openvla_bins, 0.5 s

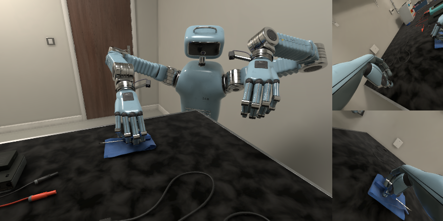R -95 88 599, 0 92 38, 29 37 -88, 11, tips 16 74 127, 25 102 128, 7 101 127, -12 99 122, -28 98 106. L 238 1 531, -1 93 38, 36 -35 86, 20, tips 16 -71 126, 25 -107 127, 6 -108 127, -12 -108 122, -28 -111 106. Camera 334, 1 -92 -38

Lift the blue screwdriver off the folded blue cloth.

133 128 129 128 128 128 0 128 128 128 128 128 128 128 128 128 128 128 128 128 128 128 128 128 128 128 128 128 47 128 128 128 128 128 128 128 128 128 128 128 128 128 128 128
